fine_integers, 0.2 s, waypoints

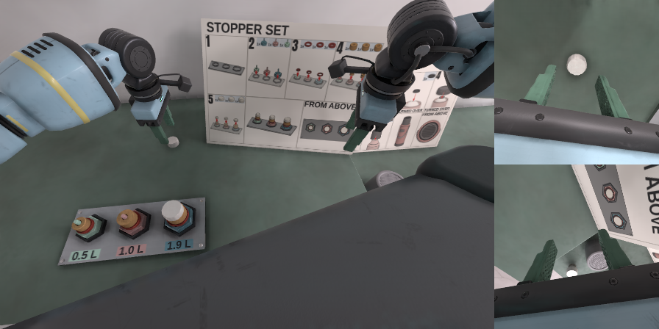R 377 -349 119, 0 0 -100, 78 -63 0, 60. L 599 57 56, 0 0 -100, -94 35 0, 57. Base. Camera 175 -24 459, 51 -18 -84, -34 -94 0
37674,-34903,11892,-28307,-13540,-21,5995,59923,5724,5558,17881,-25824,-9,5701,0,0,0

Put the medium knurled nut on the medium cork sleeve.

37660,-34919,11901,-28267,-13478,-56,5995,60050,5785,4607,17884,-25831,6,5701,-9,34,-2
